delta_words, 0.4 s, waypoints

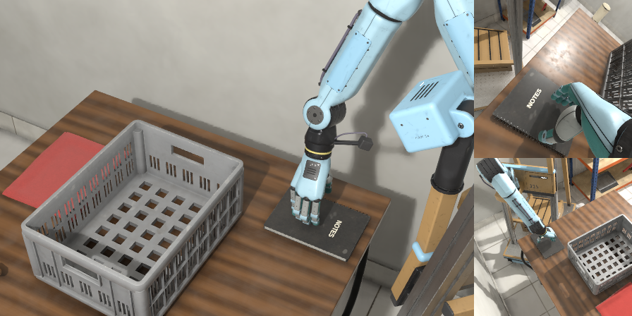R 212 1145 1101, 21 95 23, -43 30 -85, 71, tips 15 4 125, 21 90 126, 4 90 125, -13 91 121, -28 92 108. Camera 1935, 1 67 74, 100 -2 0

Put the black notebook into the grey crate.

R left 6 down 2 near 15 open 1t500500500i500500500m500499500r500499500l500501500
